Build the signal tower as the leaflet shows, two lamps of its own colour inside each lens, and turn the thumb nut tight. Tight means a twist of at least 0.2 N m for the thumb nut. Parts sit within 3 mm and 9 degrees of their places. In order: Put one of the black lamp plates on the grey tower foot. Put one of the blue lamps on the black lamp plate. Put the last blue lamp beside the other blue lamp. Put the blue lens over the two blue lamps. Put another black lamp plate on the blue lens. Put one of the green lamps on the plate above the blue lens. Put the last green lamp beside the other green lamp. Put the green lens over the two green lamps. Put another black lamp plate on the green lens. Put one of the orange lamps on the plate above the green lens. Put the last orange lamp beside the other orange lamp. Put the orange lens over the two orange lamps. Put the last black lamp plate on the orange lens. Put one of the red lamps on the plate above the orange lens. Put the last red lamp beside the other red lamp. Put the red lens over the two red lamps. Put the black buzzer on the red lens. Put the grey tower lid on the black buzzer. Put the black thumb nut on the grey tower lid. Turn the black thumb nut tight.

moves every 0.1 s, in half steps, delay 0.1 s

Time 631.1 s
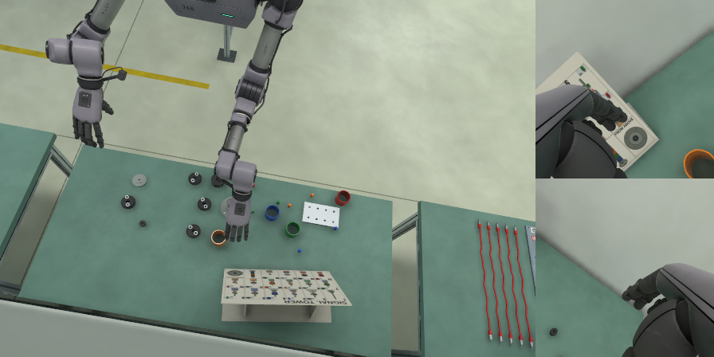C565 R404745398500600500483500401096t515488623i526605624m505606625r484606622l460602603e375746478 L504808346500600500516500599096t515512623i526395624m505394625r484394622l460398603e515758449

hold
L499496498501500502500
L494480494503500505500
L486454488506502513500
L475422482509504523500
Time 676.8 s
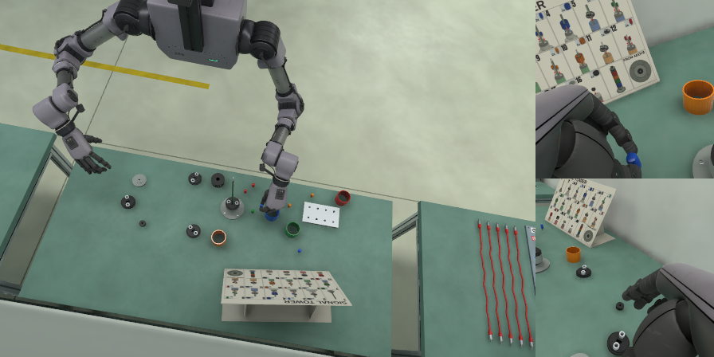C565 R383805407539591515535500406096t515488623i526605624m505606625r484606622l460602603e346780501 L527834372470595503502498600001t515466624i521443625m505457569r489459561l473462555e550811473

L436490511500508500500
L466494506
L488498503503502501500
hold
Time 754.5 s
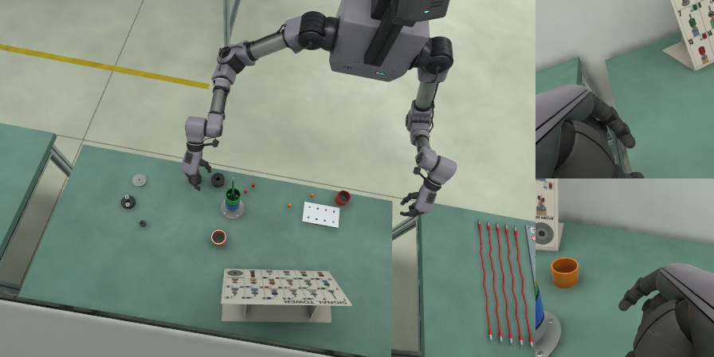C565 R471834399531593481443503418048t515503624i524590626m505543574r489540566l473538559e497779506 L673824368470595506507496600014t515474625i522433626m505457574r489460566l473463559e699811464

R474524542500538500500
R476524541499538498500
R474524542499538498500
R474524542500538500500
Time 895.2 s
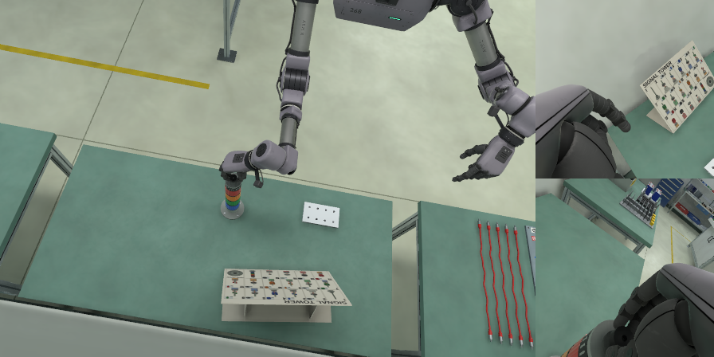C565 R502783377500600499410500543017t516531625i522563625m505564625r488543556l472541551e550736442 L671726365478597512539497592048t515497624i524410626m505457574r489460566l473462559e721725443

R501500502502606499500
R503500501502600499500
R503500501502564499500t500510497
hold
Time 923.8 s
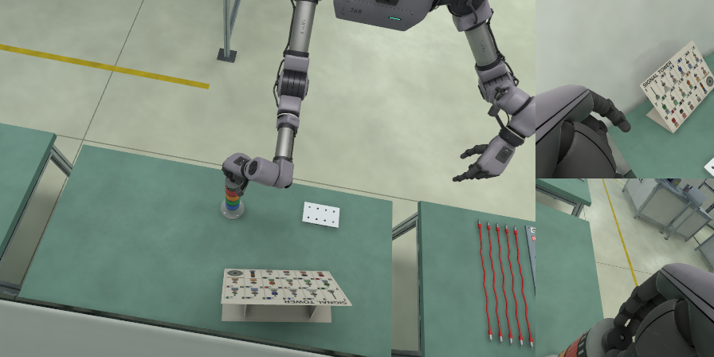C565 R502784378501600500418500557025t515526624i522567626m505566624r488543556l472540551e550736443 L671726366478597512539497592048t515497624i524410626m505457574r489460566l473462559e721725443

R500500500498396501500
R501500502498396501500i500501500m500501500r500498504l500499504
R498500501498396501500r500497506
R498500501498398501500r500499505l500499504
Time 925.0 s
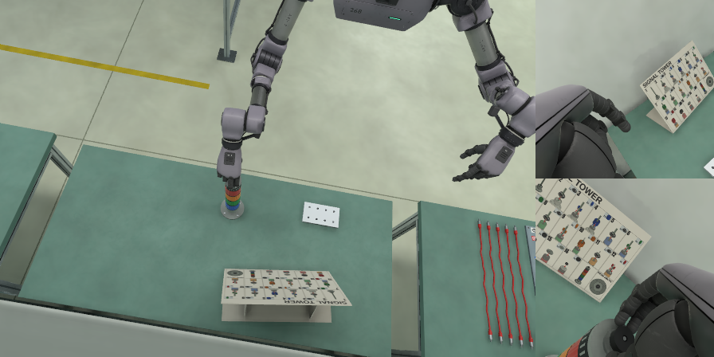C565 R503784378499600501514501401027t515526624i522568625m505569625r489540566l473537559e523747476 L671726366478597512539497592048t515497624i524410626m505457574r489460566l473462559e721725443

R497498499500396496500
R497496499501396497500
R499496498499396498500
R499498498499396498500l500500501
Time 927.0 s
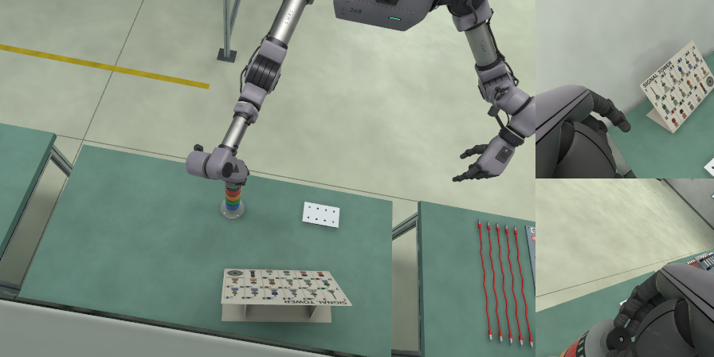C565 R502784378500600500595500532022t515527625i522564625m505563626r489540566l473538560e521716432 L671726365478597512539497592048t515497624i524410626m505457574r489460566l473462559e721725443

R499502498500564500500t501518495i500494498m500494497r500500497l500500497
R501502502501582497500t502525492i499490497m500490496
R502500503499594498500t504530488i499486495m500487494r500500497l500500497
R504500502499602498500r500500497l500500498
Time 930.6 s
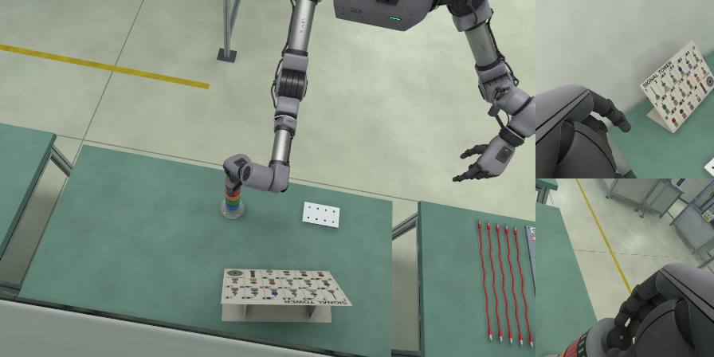C565 R502784378501600500441500581021t515529623i522566625m505564624r488543556l472540551e546726433 L671726365478597512539497592048t515497624i524410626m505457574r489460566l473462559e721725443

R502500499498386501500t500499500i500501500
R503500501498386501500i500499500m500502500r500499503l500499503
R500500500498388501500t500499501m500502501r500499505l500499504
R500500500498388501500r500499505l500499504
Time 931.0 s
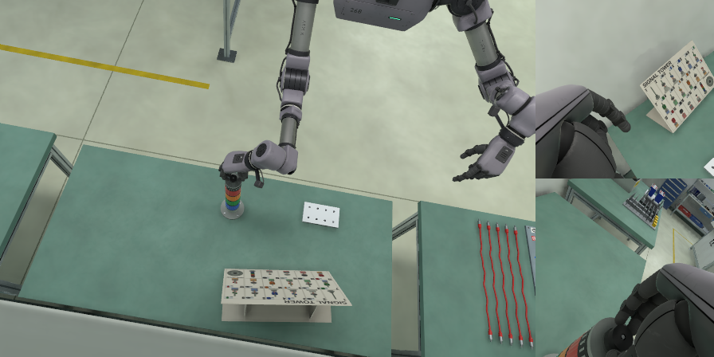C565 R503784378501600501400501501025t515527623i522568625m505567624r488542557l472539552e552746457 L671726365478597512539497592048t515497624i524410626m505457574r489460566l473462559e721725443

R500500500498388501500r500499504l500499503
R500500500497388499500i500501500r500499504l500499504
R500500500497388499500m500501500r500499504
R500498500497390499500l500500503
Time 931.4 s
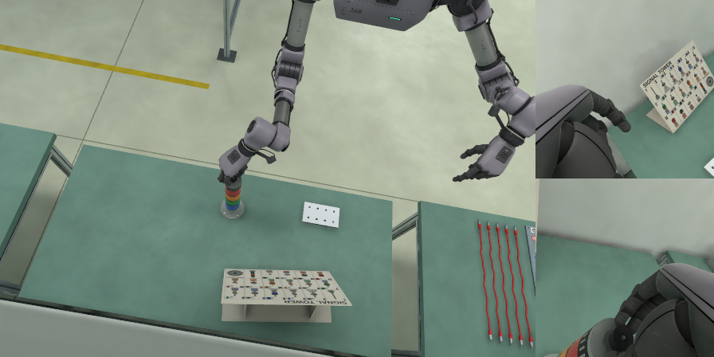C565 R503784378500600501425501434027t515526624i522568625m505568625r489541562l473538556e547751469 L671726365478597512539497592048t515497624i524410626m505457574r489460566l473462559e721725443

R502498499497388499500r500500502
R500498500498388497500r500500501l500500501
R501500502498388497500
R500498500498388497500
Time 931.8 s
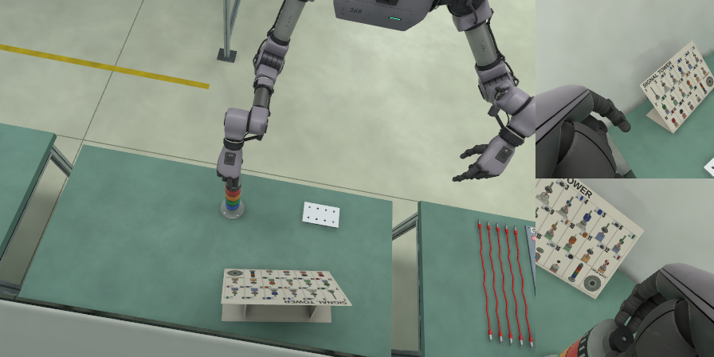C565 R503784378499600501507501400028t515526624i522568625m505568625r489540566l473538559e524747476 L671726365478597512539497592048t515497624i524410626m505457574r489460566l473462559e721725443

R499496498498400497500
R499496498498442497500
R500498500
hold
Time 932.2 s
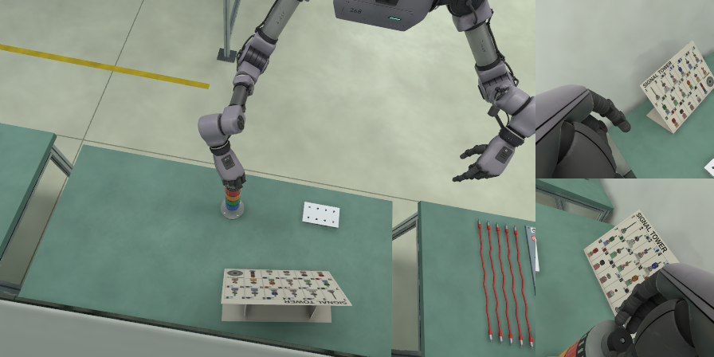C565 R503784378499600499559500419028t515526624i522568625m505569625r489540566l473538559e516742471 L671726365478597512539497592048t515497624i524410626m505457574r489460566l473462559e721725443

hold
R500500500502504499500t500502500i500499500m500498500
R500500500502508499500t500505500i500497500m500495500
R500500500500514500500
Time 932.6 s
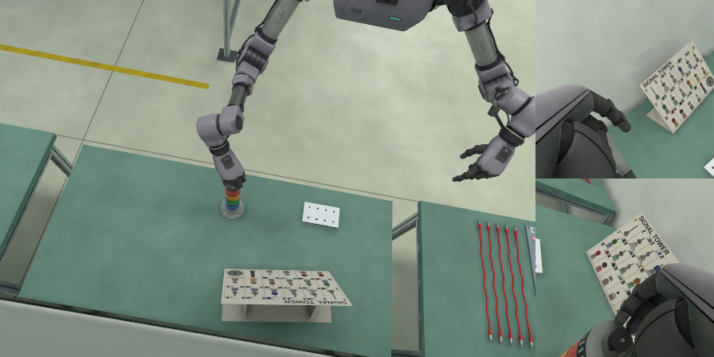C565 R503784378500600500558500419026t515527624i522568625m505567625r489540566l473538559e516742471 L671726365478597512539497592048t515497624i524410626m505457574r489460566l473462559e721725443

R500500500500524500500t500499500i500497500m500496500
R502502499500556500500t500499500i500497501m500499500
R502502499500590500500t501506499i500499500m500497499
R503502501500608500500t501516495i500496498m500494497r500500498l500500498
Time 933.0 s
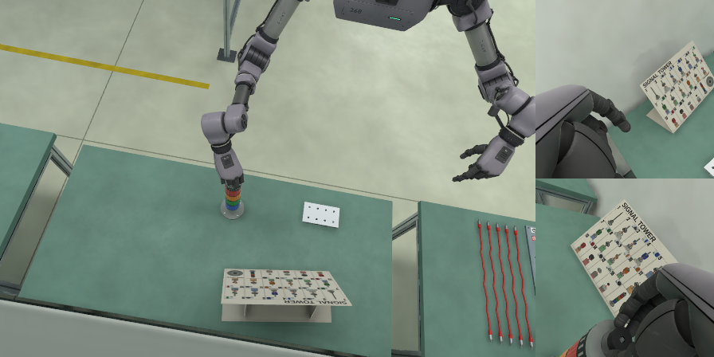C565 R503784378500600500530500404022t515527625i522564626m505564625r489540566l473538559e523747476 L671726365478597512539497592048t515497624i524410626m505457574r489460566l473462559e721725443

R502500499500610500500t502524492i499492496m500489495r500500497
R501500497501610502500t502524491i499490497m500487494l500500497
R499500498501612502500t503524491i499490497m500486494r500500497
R499500498501612502500r500500497l500500498
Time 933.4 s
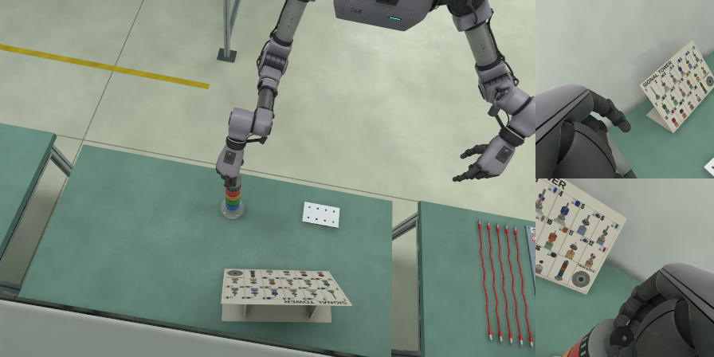C565 R503784378501600500451501413016t515532624i522562624m505564625r489540563l473538557e542751473 L672726365478597512539497592048t515497624i524410626m505457574r489460566l473462559e721725443

R499500498502614503500t503523492l500500498
R497500499502612503500t502521492i499492497r500501497l500500498
R498500501501612502500t501520493i499492498m500487495l500501498
R498500501503610501500t501518494i500493498m500488495r500501497l500501498
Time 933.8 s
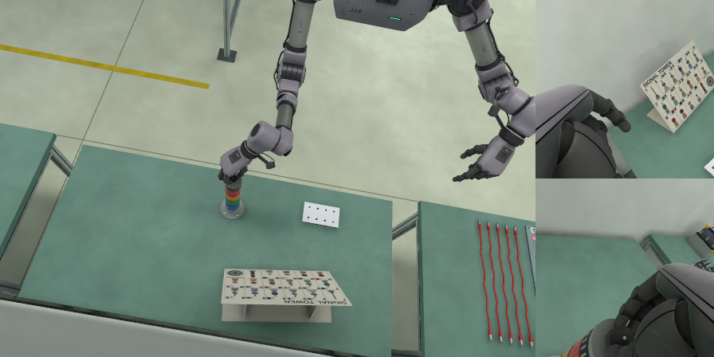C565 R503784377501600499403500478016t515532624i522563624m505564625r488541559l473538554e552747459 L671726365478597512539497592048t515497624i524410626m505457574r489460566l473462559e721725443

R498500501503614501500t501517494i500494498m500489495l500501498
R499500503503614501500t501516495m500489496r500501498l500501498
R499500503502610499500t501515495i500495498m500490496
R499500503502610499500t500515495r500501499l500501499
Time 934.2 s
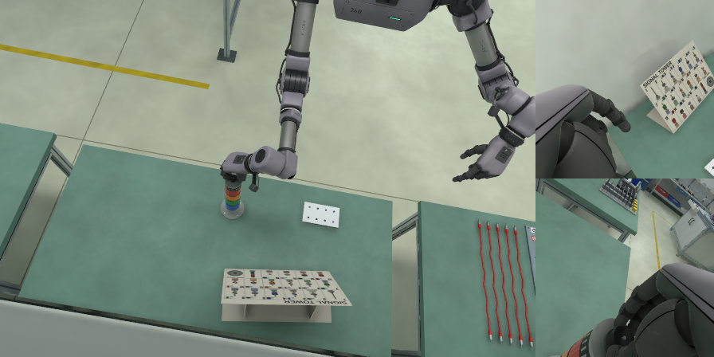C565 R502784377500600499413500549017t516532624i522563624m505564625r488542557l472539552e550737443 L671726365478597512539497592048t515497624i524410626m505457574r489460566l473462559e721725443

R502500503502602499500t500516495
R502498503502566499500
R502498503502524499500t501519494i499493498m500488495
R505500504i500494499
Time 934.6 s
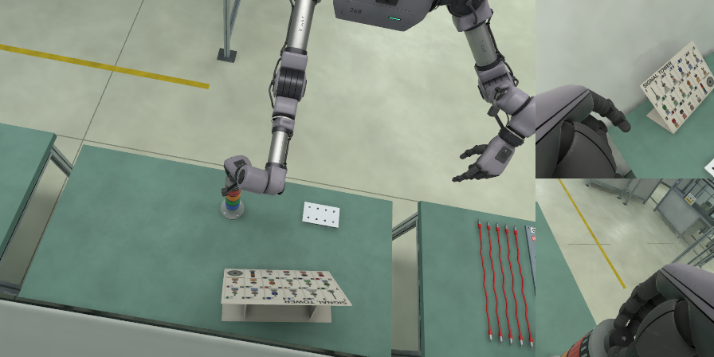C565 R502784378499600500465500594017t514531624i522562624m505564625r488543556l472540551e542717426 L671726365478597512539497592048t515497624i524410626m505457574r489460566l473462559e721725443

Ri500495499
Rt503519494m500489496
Rt502514496i500497499m500492497
R504502502500496500500t501505499i500499500m500497499
R504502502500490500500t499500500i500501500m500501500
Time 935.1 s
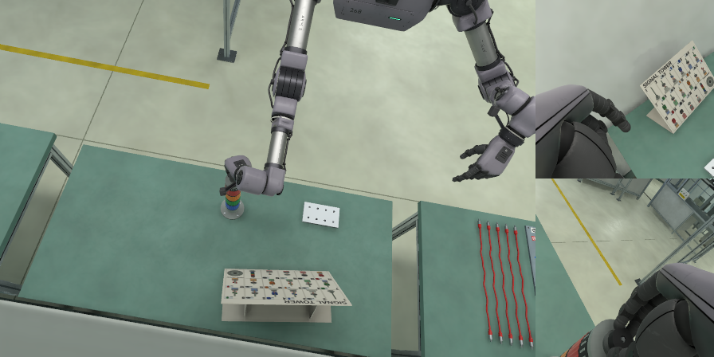C565 R502784378500600500465500594017t514530624i522562624m505563625r488543556l472540551e542717426 L671726365478597512539497592048t515497624i524410626m505457574r489460566l473462559e721725443

R503502501500486500500t499500500
R503502501499478498500t499500500i500501500m500501500
R502502499499448498500t500500499i500501500m500501500
R503504501500420500500t500498500i500503500m500503500
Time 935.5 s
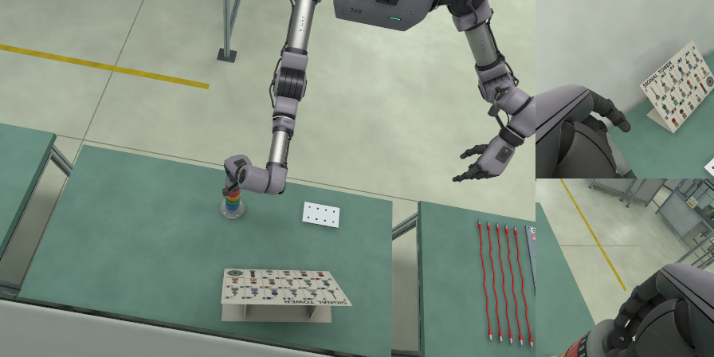C565 R502784378500600500456500590021t514528625i522564625m505565625r488543556l472540551e544721429 L671726365478597512539497592048t515497624i524410626m505457574r489460566l473462559e721725443

R503504501498408501500t500497500
R502502499498406501500t500498500
R500500500499404503500
R500500500499410503500
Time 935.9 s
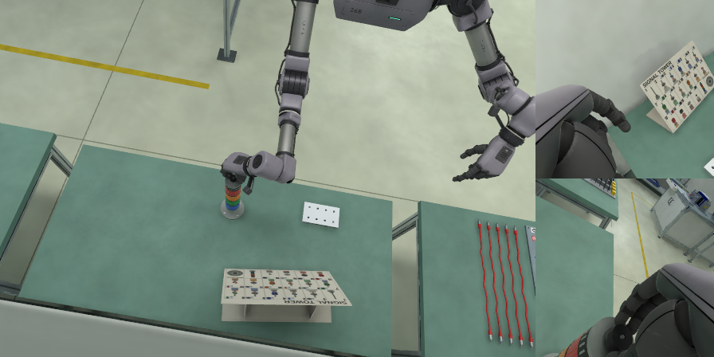C565 R503784378501600500408501539027t514526624i522567625m505568625r488543556l472540551e551740447 L671726365478597512539497592048t515497624i524410626m505457574r489460566l473462559e721725443

R501498502499444503500r500499504l500499503
R500498500498478501500t501500500m500501500r500499505l500499504
R499500498i500501501r500499505l500499504
Rr500499505l500499504
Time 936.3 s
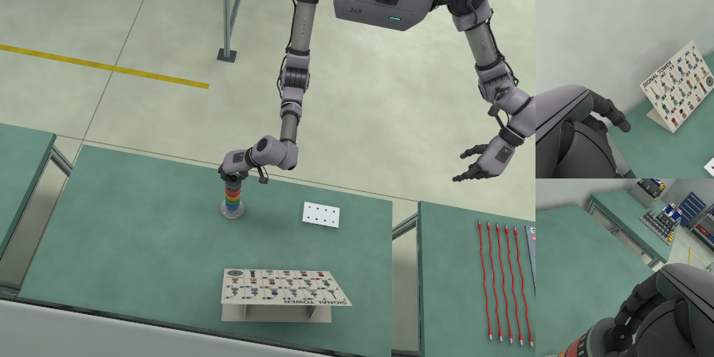C565 R503784378500600500400500506027t514526624i522567625m505568625r488542559l472539553e552744454 L671726365478597512539497592048t515497624i524410626m505457574r489460566l473462559e721725443

Rr500499505l500499504
Rr500499504
Rt500504500i500496500m500496500l500499502
Rt500505500i499494500m500494500
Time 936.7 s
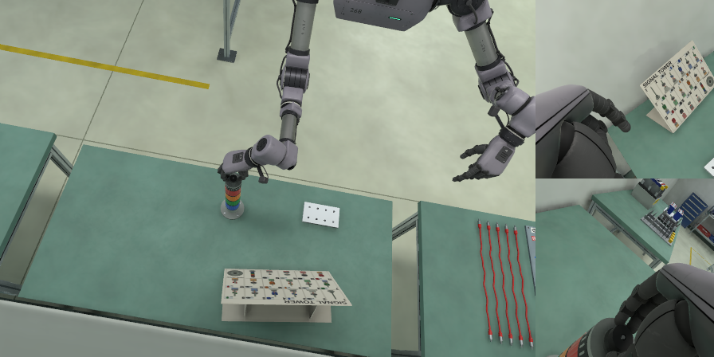C565 R503784378500600500400500506027t515526624i522568626m505568626r489540565l473538558e552744454 L671726365478597512539497592048t515497624i524410626m505457574r489460566l473462559e721725443

Rt500505500i499494500
Rt500499500i500498500m500494500
Rt501508498i500494498m500496498
Rt503525491i499486495m500489494r500500498l500501498
Rt505538483i498479492m500483491r500500497l500500497
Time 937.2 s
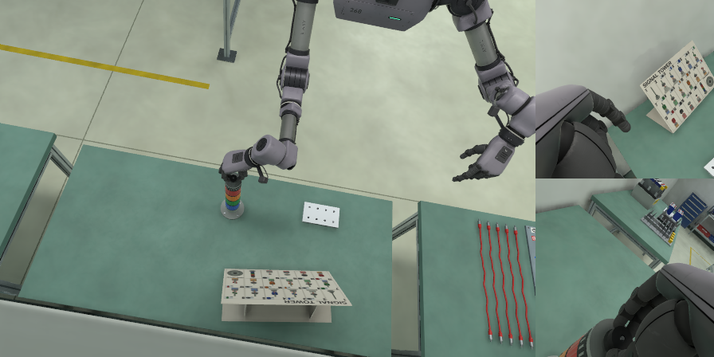C565 R502784378500600500400500506019t515529624i522563626m505562626r489540566l473537559e552744454 L671726365478597512539497592048t515497624i524410626m505457574r489460566l473462559e721725443

Rt504531488i499483494m500487494
Rt505530488i499482494m500486494r500500497l500500498
Rr500500497l500500498
Rl500500498
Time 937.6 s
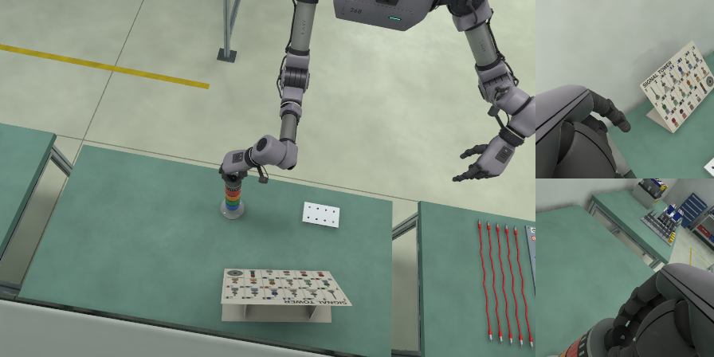C565 R502784378500600500400500506016t514531624i522563626m505562625r489540561l473538555e552744454 L671726365478597512539497592048t515497624i524410626m505457574r489460566l473462559e721725443

Rr500500497l500500498
hold
R500500500500504500500r500501497l500501498
R500500500500508500500
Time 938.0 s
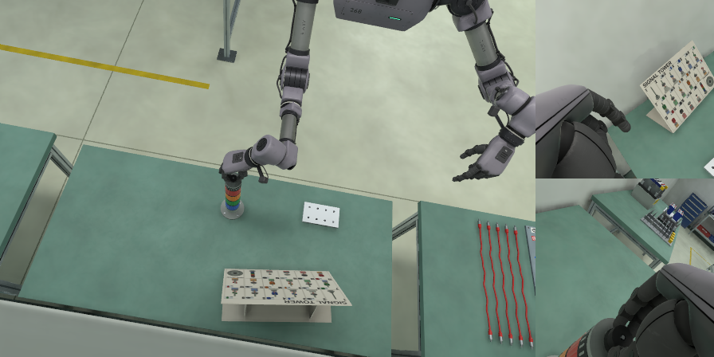C565 R502784378500600500400500506016t514531624i522563626m505562625r489540558l473538554e552744454 L671726365478597512539497592048t515497624i524410626m505457574r489460566l473462559e721725443

R502500499500512500500
R500500500500514500500t507534484i498480492m500484492r500501499l500501499
R500500500500516500500t508537482i498478491m500482491
R500500500500516500500t509541479i498476490m500480490r500501499l500501499
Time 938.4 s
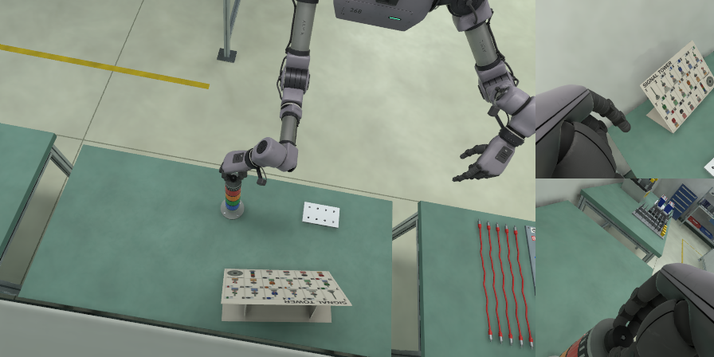C565 R502784378500600500401500516016t512531624i522562626m505562625r488542556l472539552e552743452 L671726365478597512539497592048t515497624i524410626m505457574r489460566l473462559e721725443

R500500500502514499500l500501499
R500500500502514499500i498477490
R501500502500516500500t512540479
R501500502500514500500
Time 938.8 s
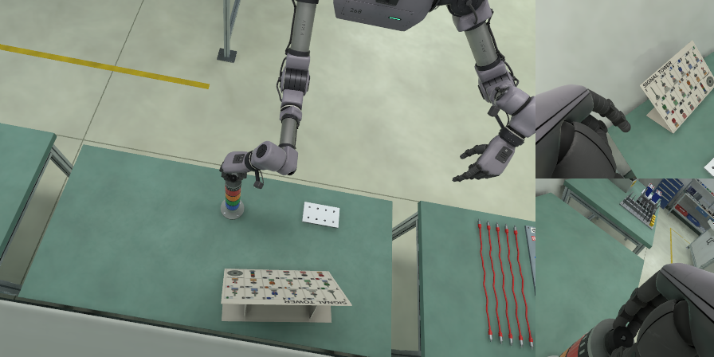C565 R502784378500600500404500527016t510531624i522562625m505562625r488543556l472540551e552741449 L671726365478597512539497592048t515497624i524410626m505457574r489460566l473462559e721725443

R501500502500514500500t513539480i498479491m500481490
R501500502500516500500
R501500502502514499500t514538480
hold
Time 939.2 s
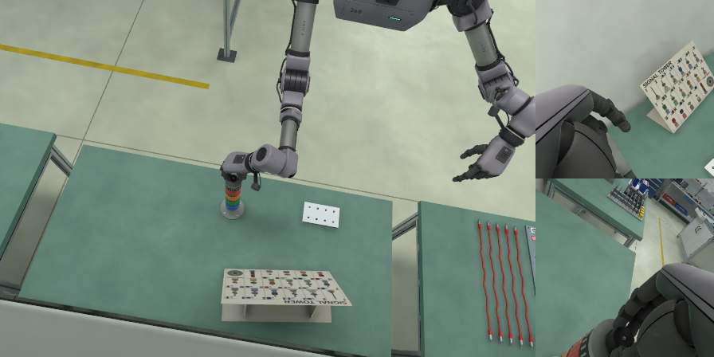C565 R502784377500600500406500535015t514532624i522561625m505563625r488543556l472540551e551739446 L671726365478597512539497592048t515497624i524410626m505457574r489460566l473462559e721725443

hold
R500500504500506500500t508538480m500478489
R500500504500512500500
R503500505500516500500
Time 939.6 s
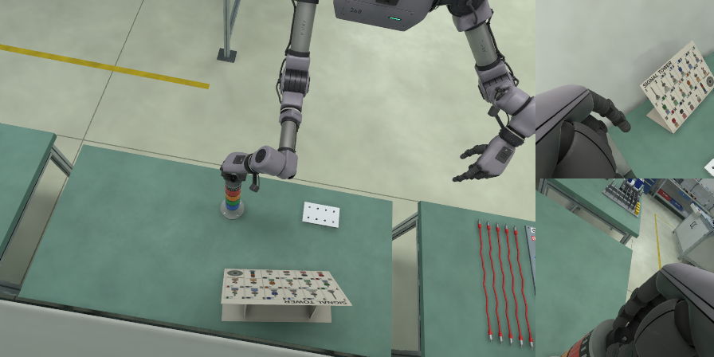C565 R502784377500600500408500539015t516532624i522561625m505563626r488543556l472540551e551738445 L671726365478597512539497592048t515497624i524410626m505457574r489460566l473462559e721725443

R503500505500516500500
R503500505502516499500
R501500506502516499500
R501500506502512499500
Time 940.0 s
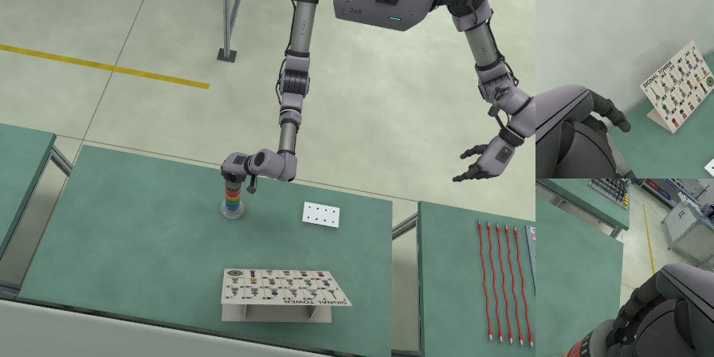C565 R502784377499600500412500547015t514532624i522561625m505564626r488543556l472540551e550737443 L671726365478597512539497592048t515497624i524410626m505457574r489460566l473462559e721725443

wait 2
Rt507530487i499485494m500482491
Rt503511497i500495498m500494498
Rt501500500i500501500m500500501
Rt501500500m500501500
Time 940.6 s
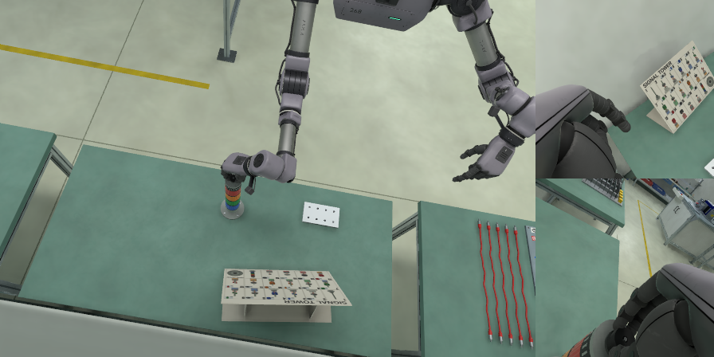C565 R502784377500600500413500550018t513530624i522562625m505565626r488543556l472540551e550736442 L671726365478597512539497592048t515497624i524410626m505457574r489460566l473462559e721725443

Rt501500500
Rt500500499i500500499m500501499
Rt500498499i500502499m500503499
Rt501494500i501506500m500505500r500499503l500499502
Rt501490500i501510500m500508500r500498506l500499504
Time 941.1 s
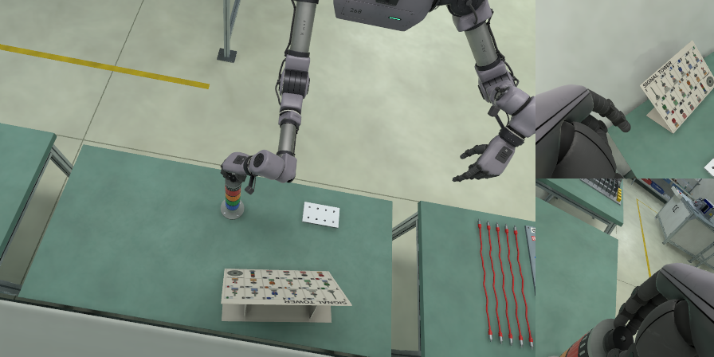C565 R502784378500600500414500551023t514528623i522565625m505568625r488542556l472540551e550736442 L671726365478597512539497592048t515497624i524410626m505457574r489460566l473462559e721725443

Rt501491501i501512500m500508500r500497506l500499504
Ri501507500m500505499r500499506l500499505
Ri500502500m500501499r500500504l500499504
R500496500r500500503l500499504
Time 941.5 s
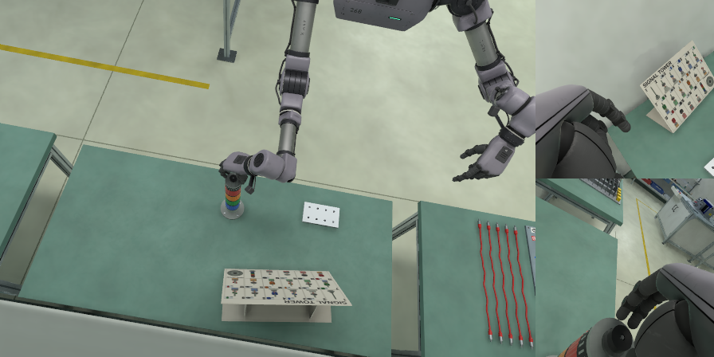C565 R502784378500600500414500551043t515518624i523577625m505576625r489540564l473538557e550736442 L671726365478597512539497592048t515497624i524410626m505457574r489460566l473462559e721725443

R500484500
R498470501500498500500r500500501
R489456505500492500500m500500501
R476454510500482500500
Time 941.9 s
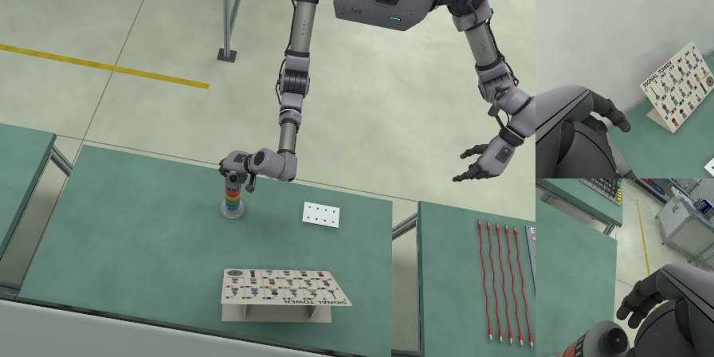C565 R502780378500600500413500550043t515518625i523576625m505575625r489540566l473538559e550737443 L671726365478597512539497592048t515497624i524410626m505457574r489460566l473462559e721725443

R463466516500474500500
R453480519500468500500
R451486520500464500500
R451486520500464500500
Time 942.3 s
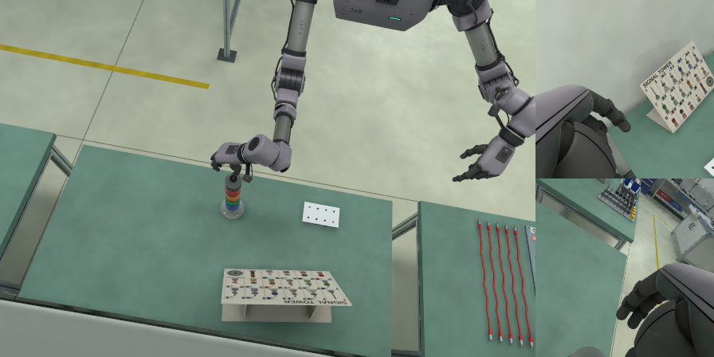C565 R495774381500600500406500534043t515518625i523576625m505576626r489540566l473538560e546740448 L671726365478597512539497592048t515497624i524410626m505457574r489460566l473462559e721725443

R451486520500466500500
R451486520500466500500
R451486520500464500500
R451486520498464501500
